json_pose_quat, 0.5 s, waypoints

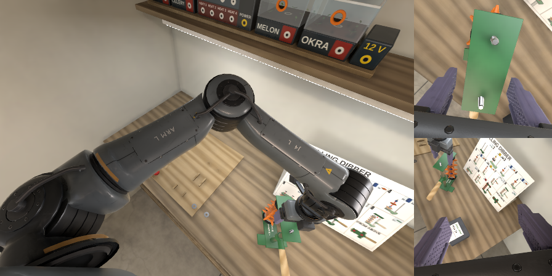R 542 -398 553, 30 66 -69, 94 -10 32, 94. L 500 31 225, 0 0 -100, 80 -60 0, 72. Base. Camera 199 63 840, 32 52 -79, 85 -53 0
{"right": {"position": [0.542, -0.398, 0.553], "rotation": [0.134, -0.641, -0.658, -0.372], "gripper": 0.094}, "left": {"position": [0.500, 0.031, 0.225], "rotation": [0.002, -0.895, -0.447, 0.001], "gripper": 0.072}, "base": [0.000, 0.000, 0.000]}

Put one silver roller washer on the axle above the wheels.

{"left": {"position": [0.446, 0.091, 0.234], "rotation": [-0.001, -0.836, -0.548, -0.002], "gripper": 0.040}}
